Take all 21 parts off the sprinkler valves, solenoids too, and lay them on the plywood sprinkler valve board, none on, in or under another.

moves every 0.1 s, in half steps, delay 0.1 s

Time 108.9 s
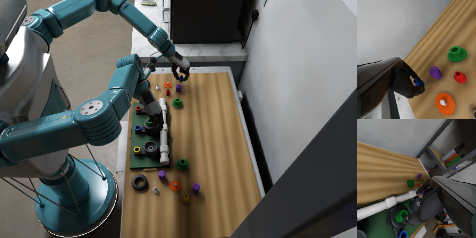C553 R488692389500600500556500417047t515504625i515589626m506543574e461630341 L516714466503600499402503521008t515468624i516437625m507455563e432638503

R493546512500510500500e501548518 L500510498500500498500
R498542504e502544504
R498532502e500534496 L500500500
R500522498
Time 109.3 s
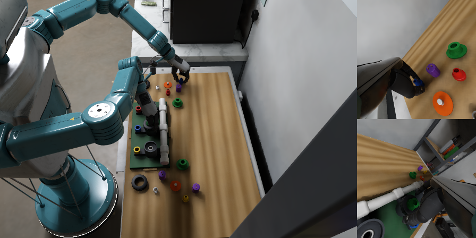C553 R485701393500600500548500412047t515504625i515589626m506543574e461640346 L516717466504600499402504520008t515469624i516437625m507455563e433639502

R502514498
R502506500
hold
hold
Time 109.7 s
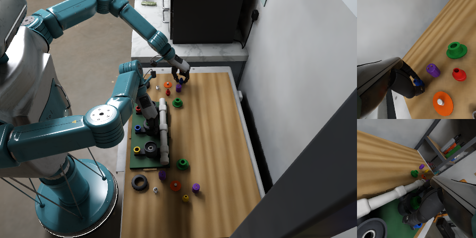C553 R485705393500600500548500412047t515504625i515589626m506543574e461643346 L516717466504600499402504520008t515469624i516437625m507455563e433639502

hold
Rt500504500i500497500 Lt500495499i500505499
Lt500499500i500501500
Lt500501500i500499500
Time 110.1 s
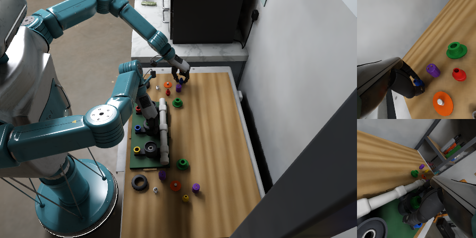C553 R485705393500600500548500412044t515506625i515587626m506543574e461643346 L516717466504600499402504520008t515469624i515437625m507455563e433639502

Rt500503500i500497500 Lt500502500i500498500
Rt500503500 Lt500502500i500498500
Rt500503500i500497500 Lt500503500i500497500
Rt500503500i500497500 Lt500507500i500494500m500501504
Rt500503500i500497500 Lt500507500m500502507
Rt500503500i500496500 Li500496500m500502507
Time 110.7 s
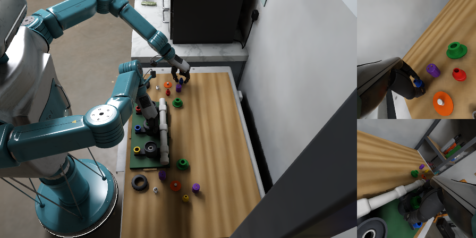C553 R485705393500600500548500412037t515511625i515583626m506543574e461643346 L516717466504600499402504520015t515474625i515432626m507456564e433639502

Rt500503500i500496500 Lm500500506
Rt500504499i500495499 Lm500499505
Rt501517498i502482497m500500498
Rt502530494i503471493m500500497
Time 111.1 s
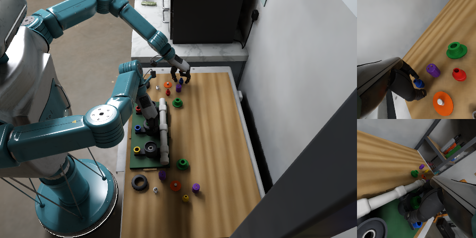C553 R485705393500600500548500412034t515512625i515580626m506543574e461643346 L516717466504600499402504520021t515478624i515428626m507457572e433639502

Rt502533492i504468491m500500497
R498498500500490500500t502535491i504465490m500500497 L500494500
R500498500500474500500t502535491m500500497 L500486500
R500498500500446500500m500500497e508492464 L500470500
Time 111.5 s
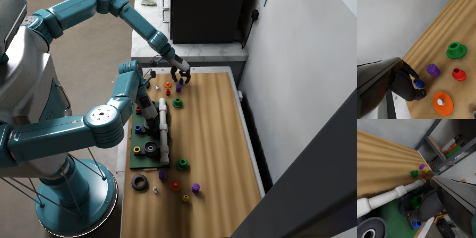C553 R485705393500600500550500414031t517514624i515579625m506543570e461643346 L516716466504600499402504520022t515479624i515428626m507456574e433639502

R502500500500416500500m500500497 L500454500
R500500500500398500500e511464427 L494438498500502502500
R500500500500392500500t500535490m500500497 L483424489500508502500
R500500500500402500500 L461422479502512502500
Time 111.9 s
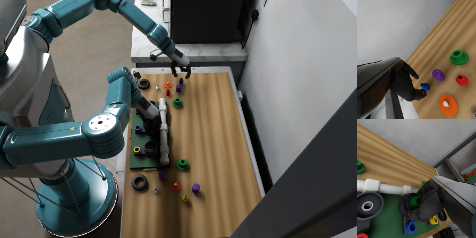C553 R485705393500600500588500453031t517514625i513578625m506543567e463639334 L516707465504600499402504520022t515479624i515428626m507456574e431635504

R500500500500422500500 L438428464502514502500
R500500500500448500500t500535491m500501498 L423444457500516502500e456474523
L417462452500516504500e459478521
L417476452500514504500
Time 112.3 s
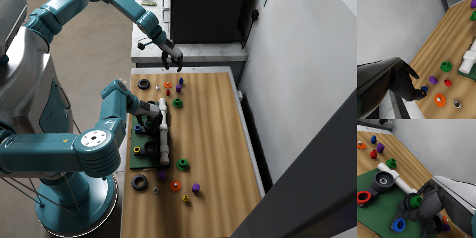C553 R485704394501600500600499510031t516515624i514579625m506544564e462635321 L504692459503600499405503530022t515479624i515428626m507456574e422628509

R502500498500500500500 L423484457502512504500
L432490461500512502500
L442494466500510502500
L452496471500508502500
